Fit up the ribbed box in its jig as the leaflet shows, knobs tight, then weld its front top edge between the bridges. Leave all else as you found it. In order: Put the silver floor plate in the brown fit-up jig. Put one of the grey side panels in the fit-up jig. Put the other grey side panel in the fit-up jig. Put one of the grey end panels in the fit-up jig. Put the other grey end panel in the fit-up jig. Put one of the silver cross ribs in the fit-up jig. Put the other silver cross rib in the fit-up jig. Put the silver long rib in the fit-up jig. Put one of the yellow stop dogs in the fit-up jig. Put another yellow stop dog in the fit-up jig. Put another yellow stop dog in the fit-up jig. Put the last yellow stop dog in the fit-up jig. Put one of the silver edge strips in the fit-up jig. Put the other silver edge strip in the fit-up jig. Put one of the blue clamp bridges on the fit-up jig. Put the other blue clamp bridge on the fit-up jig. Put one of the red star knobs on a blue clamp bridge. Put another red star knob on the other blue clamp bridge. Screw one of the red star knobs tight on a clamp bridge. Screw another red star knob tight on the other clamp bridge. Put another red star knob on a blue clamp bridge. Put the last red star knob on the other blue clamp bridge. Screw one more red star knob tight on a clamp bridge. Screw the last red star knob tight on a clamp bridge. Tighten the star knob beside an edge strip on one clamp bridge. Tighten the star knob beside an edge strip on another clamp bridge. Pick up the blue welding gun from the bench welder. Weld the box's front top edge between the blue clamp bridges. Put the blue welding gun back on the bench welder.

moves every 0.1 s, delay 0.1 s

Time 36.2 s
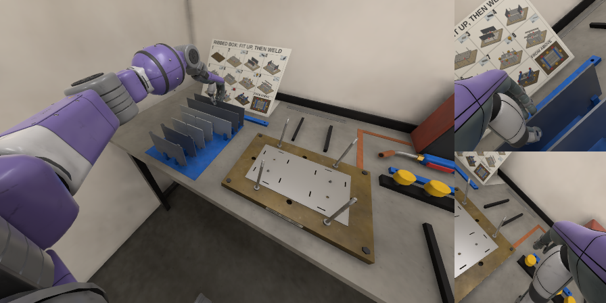C545 R602546279500600500524500597071t515488623i516605624m506544574r490540566e614535193 L489585409505600504432506427021t515471624i521435626m504435625r488434622e436541325

hold
hold
hold
Lt500496500i500504500m500503500r500504500
Lt500495500i500506500m500505500r500505500
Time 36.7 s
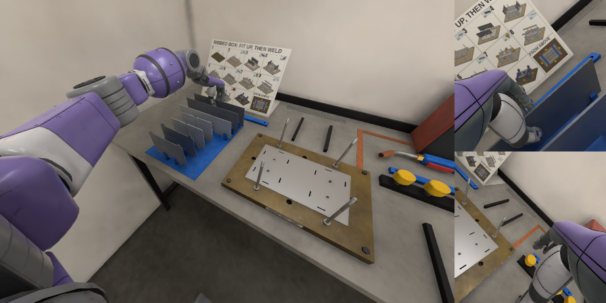C545 R602546280500600500524500597071t515488623i516605624m506544574r490540566e614535193 L489587409505600504432506427021t515471624i521435626m504435625r488434622e436542325

Lt500495500i500506500r500505500
Lt500495500i500506500m500505500r500505500
Lt500496500i500506500m500505500r500505500
Lt500496500i500506500m500505500r500505500
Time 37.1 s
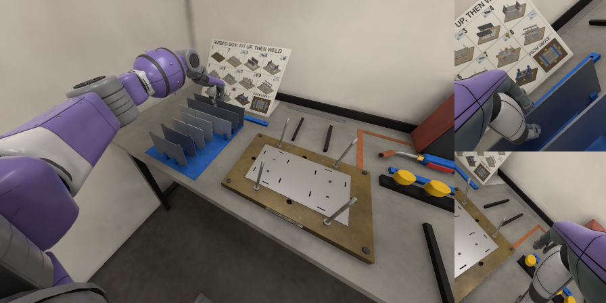C545 R602546280500600500524500597071t515488623i516605624m506544574r490540566e614535193 L489587409505600504432506427010t515466624i521441626m504440625r488440622e436542325

Lt500496500i500506499m500505500r500505500
Lt500495500m500505500r500505500
Lt500500499i500502499m500505500r500504500
Lt501485494i499510496m500503498r500506500
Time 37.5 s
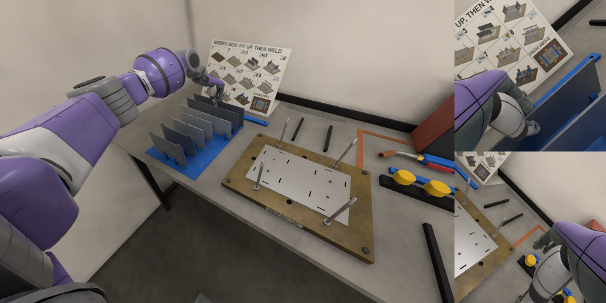C545 R602546280500600500524500597071t515488623i516605624m506544574r490540566e614535193 L489587409505600504432506427002t515463625i521446626m504446625r488446622e436542325

Lt503472487i498518492m501505496
Lt505464481i498523489m501507495
Lt504466482
Li497525488m500508496r501507497
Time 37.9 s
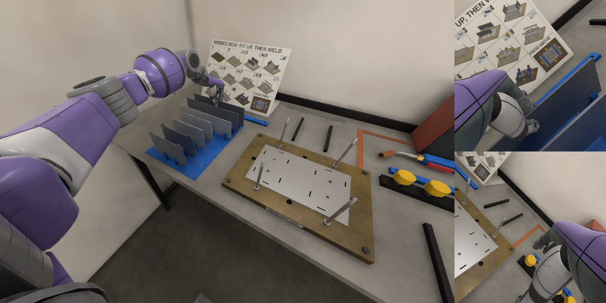C545 R602546279500600500524500597071t515488623i516605624m506544574r490540566e614535193 L488587409505600504432506427000t516460624i522446626m505449624r487451622e436542325

L500498500
L500493500r501506497
L500486500
L501477500
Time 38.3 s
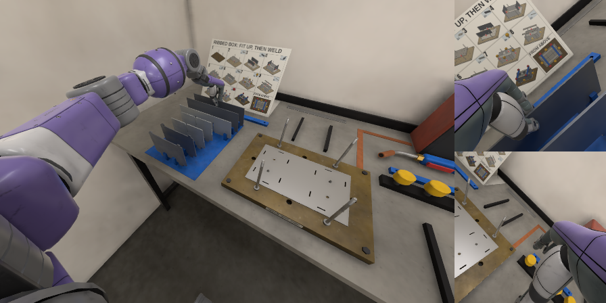C545 R602546279500600500524500597071t515488623i516605624m506544574r490540566e614535193 L488586409505600504432506427000t515460624i520447626m504449624r487452622e436542325

L500469500m501507496r501503498
L500455500
L501446498e502474502
L506445490500500501500e498473500
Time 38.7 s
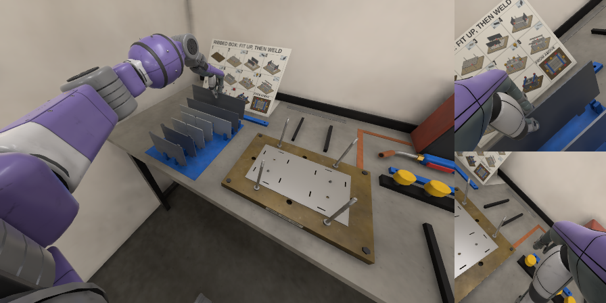C545 R602546279500600500524500597071t515488623i516605624m506544574r490540566e614535193 L488575409505600504432506427000t515460624i520447626m504449624r487453622e436537325

L512451480r502505498
L520467467
L526486456
L529498450
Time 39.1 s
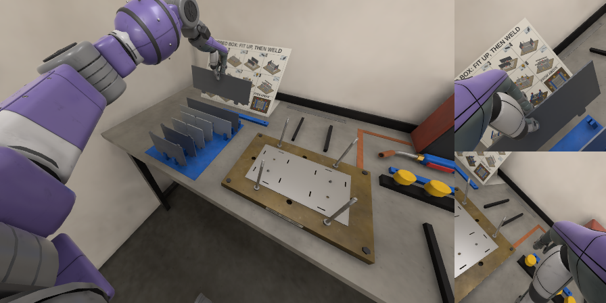C545 R602546279500600500525500597071t515488623i516605624m506544574r490540566e614535193 L493556402504600504432506427000t515460624i520447626m504449624r488453622e433529324

L530500450
L531501449
L533501450e498498499
L535501453e506497502
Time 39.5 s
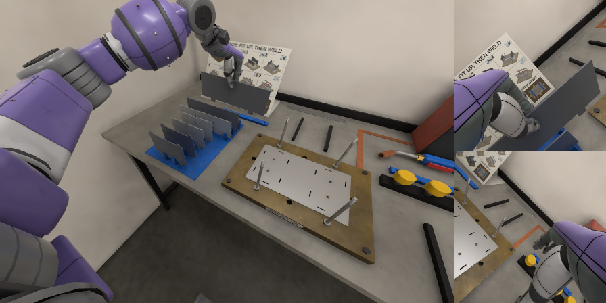C545 R602546279500600500524500597071t515488623i516605624m506544574r490540566e614535193 L505556381504600505432506427000t515460624i520447626m504449624r488453622e427530322

L538500456e515498505
L542502458e522499507
L545501462500500500500e531498509
Re500500500 L547501466t503467482i498525487m500506497r501505497e537497509
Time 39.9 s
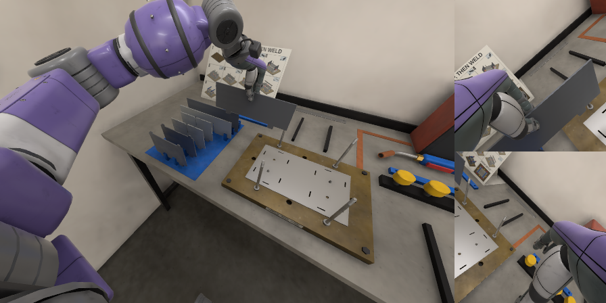C545 R602547280500600500524500597071t515488623i516605624m506544574r490540566e614535193 L521558363504600504432506427000t515460624i520447626m504449624r488453622e432530324

L548501470e541496507
R500499500500500500500 L552499473
L554502474
L553502477
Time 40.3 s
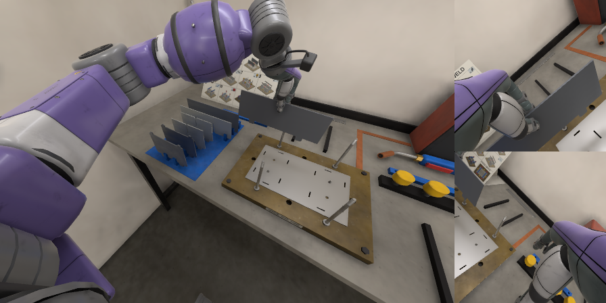C545 R602547280500600500524500597071t515488623i516605624m506544574r490540566e614535192 L541559350504600504432506427000t515460624i521447626m503449624r488452622e449529327

R500499499 L551504478500500500500
L542516482e540504495
L531530486e529512495
L517539493e514519497
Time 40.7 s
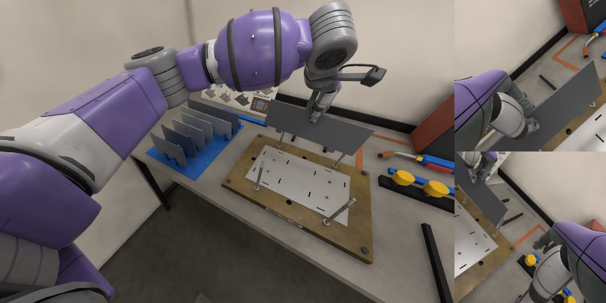C545 R602547280500600500525500597071t515488623i516605624m506544574r490540566e614535193 L562563341503600504432505426000t515460624i522447626m503449624r488452622e469530326

L505540497e503519499
L499531500e497515500
L498517500e498509500
L500506500e499503500
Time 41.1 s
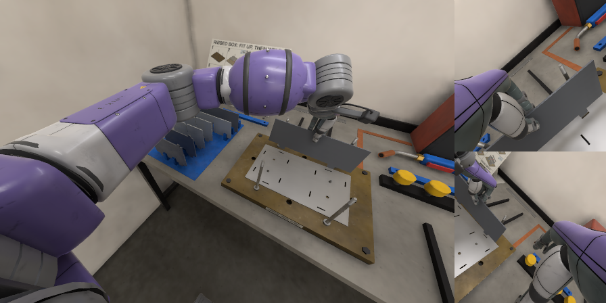C545 R602546279500600500525500597071t515488623i516605624m506544574r490540566e614535193 L566578339503600504433505426000t515460624i522447626m503449624r488452622e472537325

hold
hold
hold
hold
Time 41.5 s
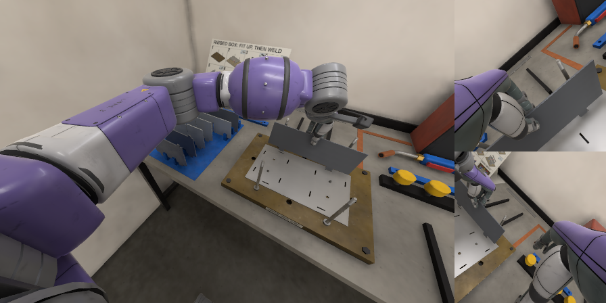C545 R602546279500600500525500597071t515488623i516605624m506544574r490540566e614535193 L566580339504600504432506426000t515460624i522447626m503449624r488452622e472538325

hold
L499498499500500499500
L498498499500500498500
L498499500500500497500
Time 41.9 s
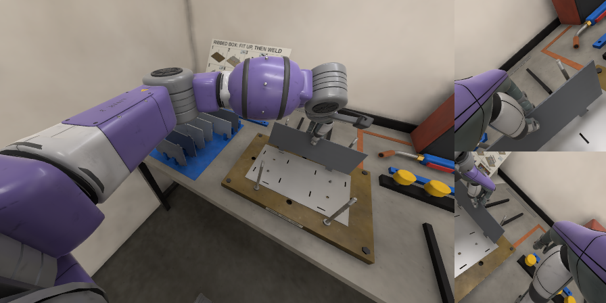C545 R602546279500600500524500597071t515488623i516605624m506544574r490540566e614535193 L566580339504600504432506426000t515460624i522447626m503449624r488452622e471538325

L499499500501500497500
L499501500501500497500
L499502499500500498500
hold
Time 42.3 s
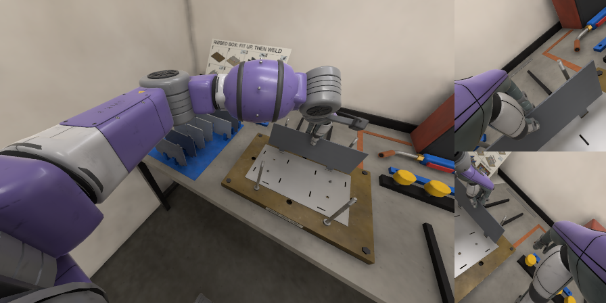C545 R602546279500600500524500597071t515488623i516605624m506544574r490540566e614535193 L566580339508600505433509427000t515460624i522447626m503449624r488452622e469539325

Lt502467482m501505497
hold
hold
hold
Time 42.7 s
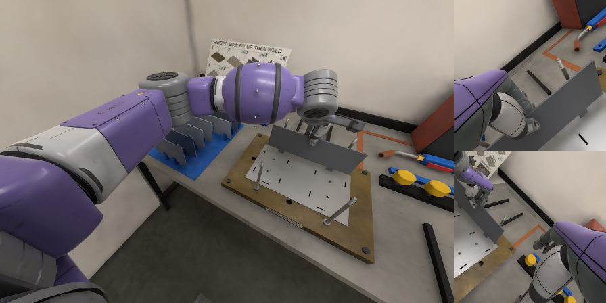C545 R602546279500600500524500597071t515488623i516605624m506544574r490540566e614535193 L565581339509599505433509426000t515460624i522447626m504449624r488452622e469540325

L500498500500500499500
hold
L500498500
hold
hold
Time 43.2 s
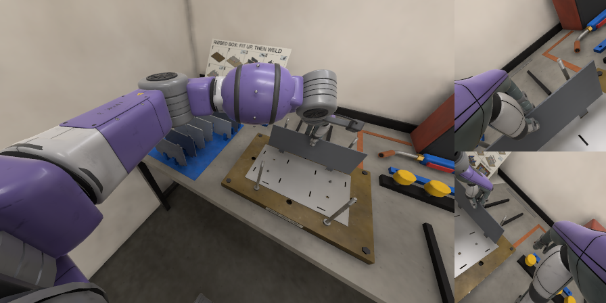C545 R602546279500600500524500597071t515488623i516605624m506544574r490540566e614535193 L566581339510599505433510426000t515460624i522447626m504449624r488452622e469540325

L500499500
L500500500501500500500
L500501499
L500502499t502468483i497526486m501504498
L500503500
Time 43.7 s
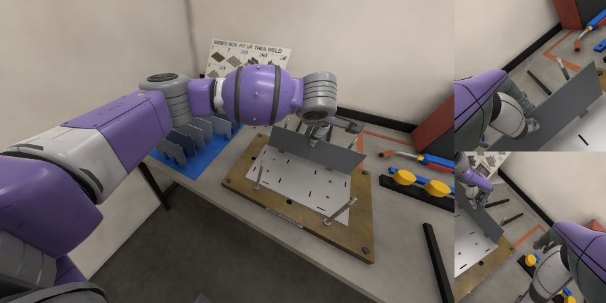C545 R602546279500600500524500597071t515488623i516605624m506544574r490540566e614535193 L566582339510599505433511427000t515460624i522447626m504449624r488452622e469540325

L500504500
L500504500
L500504500499500501500
L500502501
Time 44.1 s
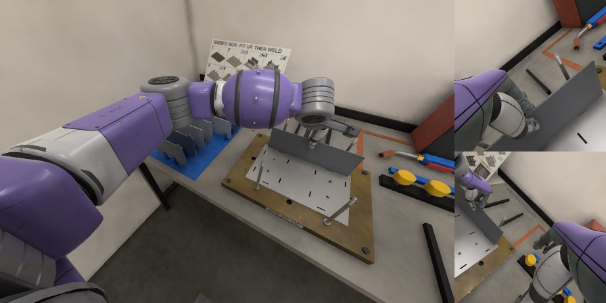C545 R602546279500600500524500597071t515488623i516605624m506544574r490540566e614535193 L566584339510599505433510427000t515460624i521447626m504449624r488452622e469542325

L501501501498500501500
hold
hold
hold
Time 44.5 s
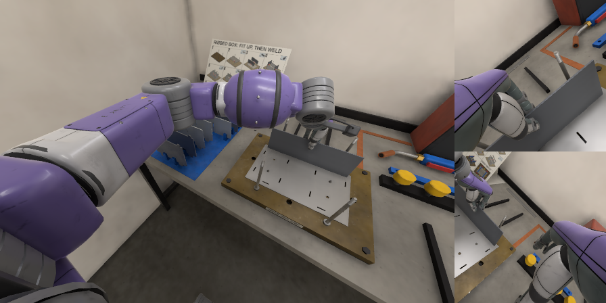C545 R602546279500600500524500597071t515488623i516605624m506544574r490540566e614535193 L566585339508600503433508426000t515460624i521447626m504449624r488452622e469542325

L500500499t501483493i499514494m500502499r500503499
Lt501500500i500501500m500501500r500501500
Lt500501500i500499500m500499500r500499500
Lt500501500i499498500m500498500r500498500
Lt500501500i499498500m500497500r500497500
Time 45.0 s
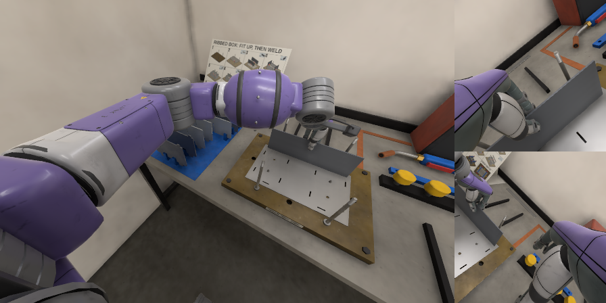C545 R602546279500600500524500597071t515488623i516605624m506544574r490540566e614535193 L566585339509600503433508426000t516463624i522446626m504449625r488452622e470542325

Lt500501500i499497500m500497500r500497500
Lt500508499i500490499m500491500r500486501
Lt500509500i500489500m500490501r500488500
Lt500507500i500493499m500491501
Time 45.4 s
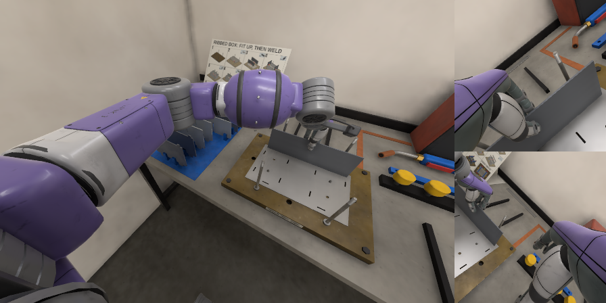C545 R602546279500600500524500597071t515488623i516605624m506544574r490540566e614535193 L566585339509600503433508426007t515465624i521442626m504444624r488447622e470542325

Lr500494499
hold
hold
hold
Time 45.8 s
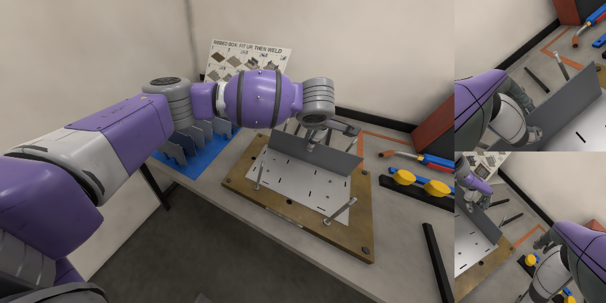C545 R602546279500600500524500597071t515488623i516605624m506544574r490540566e614535193 L566585339508600503433508426021t515472624i521435625m504435625r488435621e470542325

hold
L500496501
L500490500
L500483500
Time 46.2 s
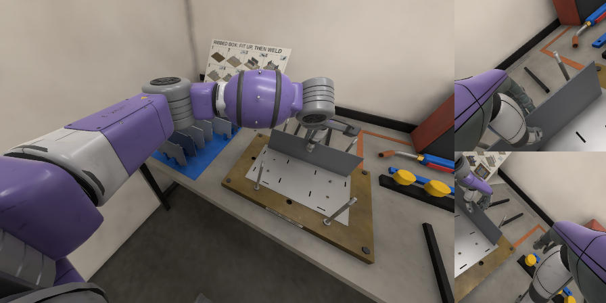C545 R602546279500600500524500597071t515488623i516605624m506544574r490540566e614535193 L566585339508600503433508426022t515472624i521435625m504435625r488434621e470542325

L500478500
L499468501e499480502
L498456501
L488457508
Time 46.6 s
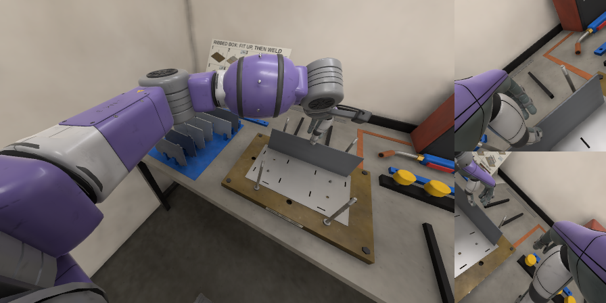C545 R602546279500600500524500597071t515488623i516605624m506544574r490540566e614535193 L566575339509600503433508426022t515472624i521435625m504435625r488434621e470537326

L473472519500500501500
L460490529
L454502532500500501500e456501503
L454507532
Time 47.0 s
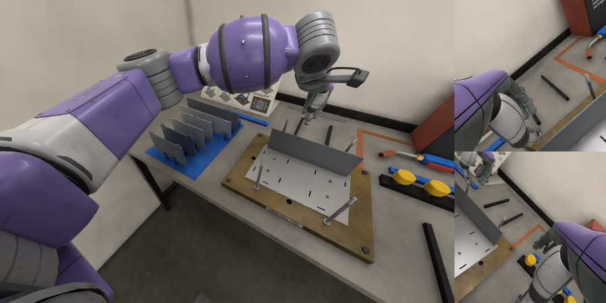C545 R602546279500600500524500597071t515488623i516605624m506544574r490540566e614535193 L556563346508600504433508426022t515472624i521435625m504435625r488434621e461531327

L454507532
L454508532500500501500
L454508532
L454508532500500501500e464501493
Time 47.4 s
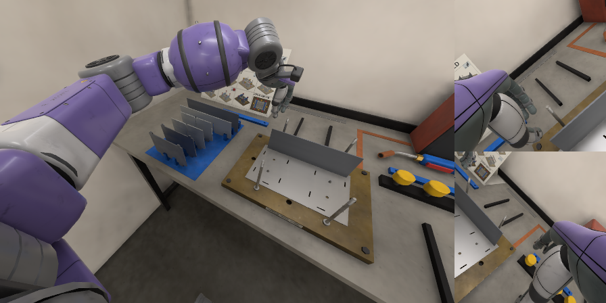C545 R602547279500600500524500597071t515488623i516605624m506544574r490540566e614535193 L537566360507600504433507426022t515472624i521435625m504435625r488434621e444534327

L453508533
L454507533501500501500
L454508533
L454508532500500501500
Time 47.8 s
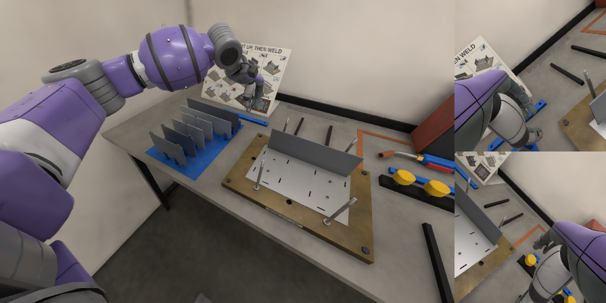C545 R602547279500600500524500597071t515488623i516605624m506544574r490540566e614535193 L518569373506600504433507427022t515472624i521435625m504435625r488434621e430535324

L454507532
L455507532
L454508532e487500494
L456510530501500501500e491500496
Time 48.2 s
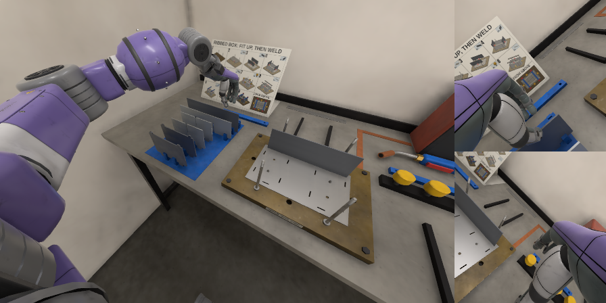C545 R602547279500600500524500597071t515488623i516605624m506544574r490540566e614535193 L499572387505600504432506427022t515472624i521435625m504435625r488434621e422536321

L459515529e494502497
L470521521
L485524511
L497523502
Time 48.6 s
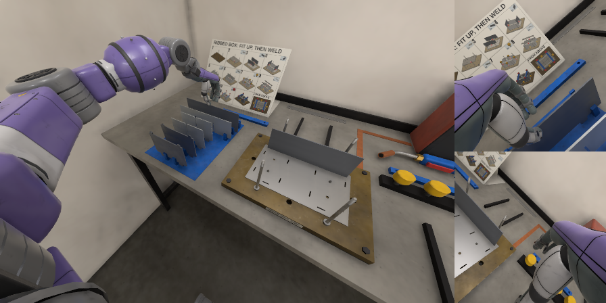C545 R602547279500600500524500597071t515488623i516605624m506544574r490540566e614535193 L483578398504600504432506427022t515472624i521435625m504435625r488434621e420537319

L501519499
L501512500
L500506500
L500501500
